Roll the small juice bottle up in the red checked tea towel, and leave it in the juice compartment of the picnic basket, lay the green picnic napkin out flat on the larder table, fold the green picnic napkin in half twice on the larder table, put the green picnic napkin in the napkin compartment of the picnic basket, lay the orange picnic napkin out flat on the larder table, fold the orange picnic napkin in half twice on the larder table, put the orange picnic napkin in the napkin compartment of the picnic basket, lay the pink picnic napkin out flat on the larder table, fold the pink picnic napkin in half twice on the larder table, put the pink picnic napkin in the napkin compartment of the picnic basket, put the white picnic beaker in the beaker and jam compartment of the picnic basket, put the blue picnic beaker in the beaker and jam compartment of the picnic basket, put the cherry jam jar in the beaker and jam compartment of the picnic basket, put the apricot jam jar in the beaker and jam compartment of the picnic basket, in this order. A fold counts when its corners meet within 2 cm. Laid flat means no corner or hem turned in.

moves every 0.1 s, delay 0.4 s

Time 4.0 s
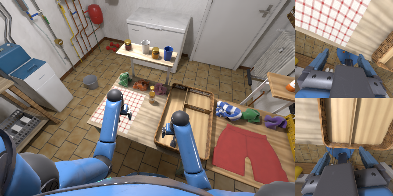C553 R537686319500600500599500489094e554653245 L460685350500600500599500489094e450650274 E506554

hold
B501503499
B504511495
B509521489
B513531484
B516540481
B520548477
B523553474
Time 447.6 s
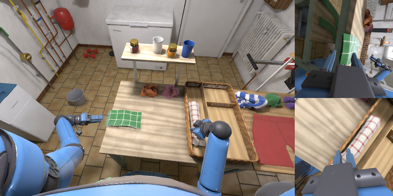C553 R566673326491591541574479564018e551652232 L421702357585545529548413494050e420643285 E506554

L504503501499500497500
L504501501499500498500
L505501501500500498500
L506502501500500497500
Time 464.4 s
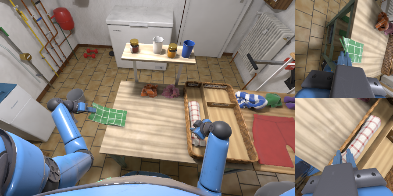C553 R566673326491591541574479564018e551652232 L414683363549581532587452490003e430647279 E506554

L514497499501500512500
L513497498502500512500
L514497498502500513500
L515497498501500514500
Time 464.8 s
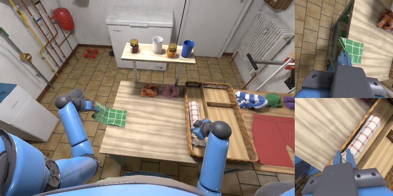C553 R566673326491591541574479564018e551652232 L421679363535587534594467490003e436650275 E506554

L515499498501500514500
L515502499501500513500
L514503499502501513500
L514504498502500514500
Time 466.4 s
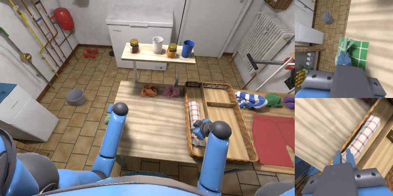C553 R566673326491591541574479564018e551652232 L446683360460581542588547491003e449652260 E506554

L511514500501501511500
L509515500501500509500
L508516499501500507500
L507514499501500506500
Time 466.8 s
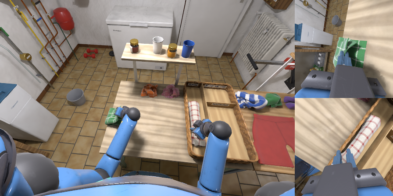C553 R566673326491591541574479564018e551652232 L451688360445571544576564492003e450652261 E506554

L505509499500500504500
L503505500500500502500
hold
hold
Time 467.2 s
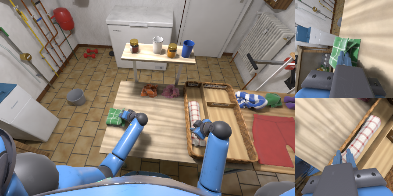C553 R566673326491591541574479564018e551652232 L455695360436562545567574493003e452652264 E506554

hold
L499500499500500500514
L500500500500500500511
L500500500
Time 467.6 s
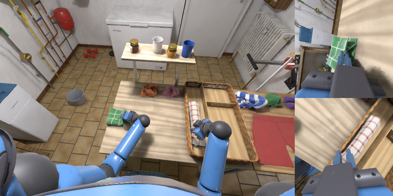C553 R566673326491591541574479564018e551652232 L456697360434560546564576493003e454652265 E506554

hold
hold
hold
hold
hold
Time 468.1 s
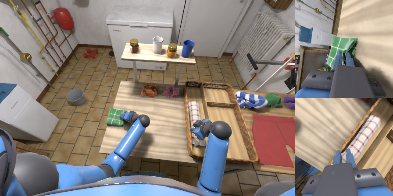C553 R566673326491591541574479564018e551652232 L456697360434560545564576493014e454652265 E506554

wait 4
L502498499
L504497497
L505495496
L506493495
L508492494
L509491493
L509491494
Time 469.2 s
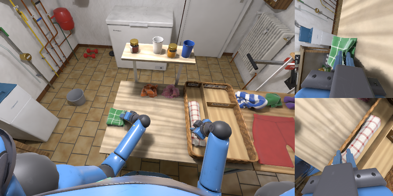C553 R566673326491591541574479564018e551652232 L457696359434560546564576493014e454652265 E506554

L509491494
L508493495
L506495496
L504496498
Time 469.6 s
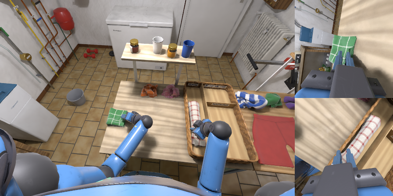C553 R566673326491591541574479564018e551652232 L460693356434560546564576493014e454652264 E506554

hold
hold
L500500499
hold
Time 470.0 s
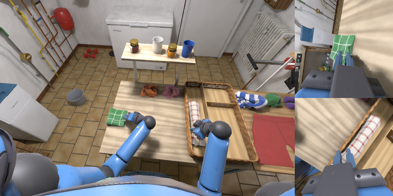C553 R566673326491591541574479564018e551652232 L464690354434560546564576493014e454652264 E506554

L500500500
hold
L500499500500500500528
hold
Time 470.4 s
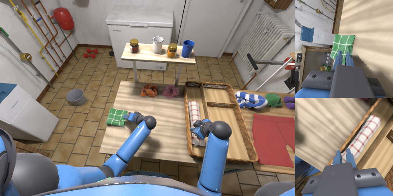C553 R566673326491591541574479564018e551652232 L464689354434560545564576493014e454652264 E506554

L498497500500500498500
L496494501499500495500
L494490501499500491500
L491486502499500488500
L489485503498500486500
L488487503498500484500
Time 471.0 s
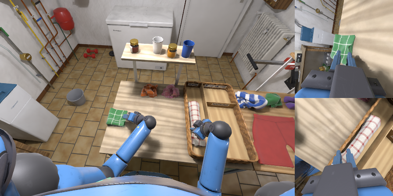C553 R566673326491591541574479564018e551652232 L464689354436562545566575493036e453652263 E506554

L487491502498500483500
L487495501498500484500
L488498501498499485500
L487500501498499484500
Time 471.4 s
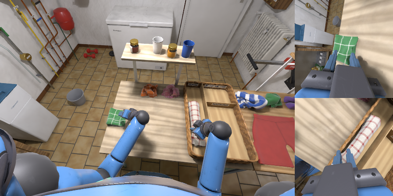C553 R566673326491591541574479564018e551652232 L460683355449574543579560491042e450652261 E506554

L487500501498500483500
L487500501497500483500
L487500501497500484500
L487499501498500484500
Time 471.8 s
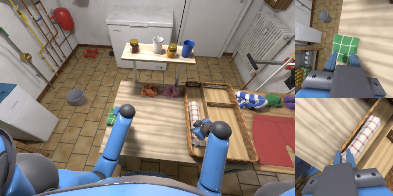C553 R566673326491591541574479564018e551652232 L455681356466585541591541490042e449652259 E506554

L488499501498500484500
L487499502498500484500
L487499502498500484500
L487500501497499483500
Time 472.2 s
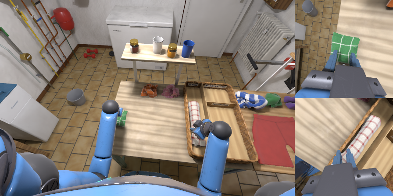C553 R566673326491591541574479564018e551652232 L449681356490592537598515489042e448653259 E506554

L486501501497500483500
L486503502497500483500
L486505502497500484500
L485506501498501485500
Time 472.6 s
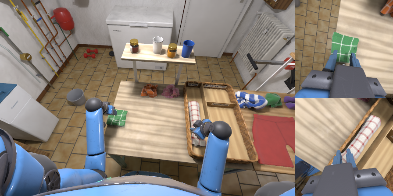C553 R566673326491591541574479564018e551652232 L442681357517593533598487488042e445652264 E506554

L485506501498501485500
L486507501497500484500
L486507502497500483500
L485507502497501483500
